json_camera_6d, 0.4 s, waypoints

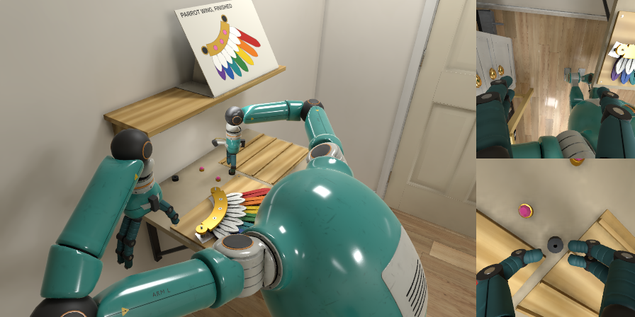R -26 37 1352, -5 83 55, -9 -56 83, 34, tips 0 -27 130, 12 25 130, -12 25 130. L -194 178 737, 1 85 53, 58 -44 69, 126, tips 0 75 145, 12 -74 147, -12 -74 147. Base. Camera 774, -2 -85 -53
{"right": {"position": [-0.026, 0.037, 1.352], "rotation": [-0.995, 0.002, -0.102, -0.086, -0.555, 0.827], "gripper": 0.034, "thumb": [0.000, -0.027, 0.130], "index": [0.012, 0.025, 0.130], "middle": [-0.012, 0.025, 0.130]}, "left": {"position": [-0.194, 0.178, 0.737], "rotation": [-0.818, -0.296, 0.493, 0.575, -0.443, 0.688], "gripper": 0.126, "thumb": [0.000, 0.075, 0.145], "index": [0.012, -0.074, 0.147], "middle": [-0.012, -0.074, 0.147]}, "base": [0.000, 0.000, 0.000]}

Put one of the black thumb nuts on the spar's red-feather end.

{"right": {"position": [-0.026, 0.041, 1.354], "rotation": [-0.995, 0.003, -0.102, -0.087, -0.553, 0.828], "gripper": 0.029, "thumb": [0.000, -0.025, 0.129], "index": [0.012, 0.023, 0.130], "middle": [-0.012, 0.023, 0.130]}, "left": {"position": [-0.195, 0.178, 0.737], "rotation": [-0.818, -0.296, 0.493, 0.575, -0.443, 0.688], "gripper": 0.126, "thumb": [0.000, 0.075, 0.145], "index": [0.012, -0.074, 0.147], "middle": [-0.012, -0.074, 0.147]}, "base": [0.000, 0.000, 0.000]}
